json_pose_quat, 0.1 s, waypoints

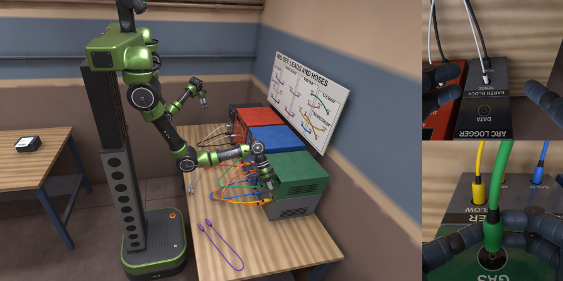R 640 -335 210, 25 3 -97, -10 99 0, 10, tips 0 -14 128, 12 14 130, -12 13 130. L 481 493 292, 34 -7 -94, 21 98 0, 60, tips 0 39 137, 12 -38 138, -12 -38 138. Base. Camera 144 -1079 1061, 20 80 -56, 98 -21 4
{"right": {"position": [0.640, -0.335, 0.210], "rotation": [0.125, -0.051, 0.991, 0.008], "gripper": 0.010, "thumb": [0.000, -0.014, 0.128], "index": [0.012, 0.014, 0.130], "middle": [-0.012, 0.013, 0.130]}, "left": {"position": [0.481, 0.493, 0.292], "rotation": [0.174, 0.102, 0.979, -0.017], "gripper": 0.060, "thumb": [0.000, 0.039, 0.137], "index": [0.012, -0.038, 0.138], "middle": [-0.012, -0.038, 0.138]}, "base": [0.000, 0.000, 0.000]}

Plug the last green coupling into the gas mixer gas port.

{"right": {"position": [0.641, -0.334, 0.210], "gripper": 0.000, "thumb": [0.000, -0.007, 0.124], "index": [0.012, 0.009, 0.128], "middle": [-0.012, 0.006, 0.127]}, "left": {"position": [0.480, 0.493, 0.292], "rotation": [0.175, 0.103, 0.979, -0.020], "thumb": [0.000, 0.038, 0.137], "index": [0.012, -0.037, 0.138], "middle": [-0.012, -0.037, 0.138]}}
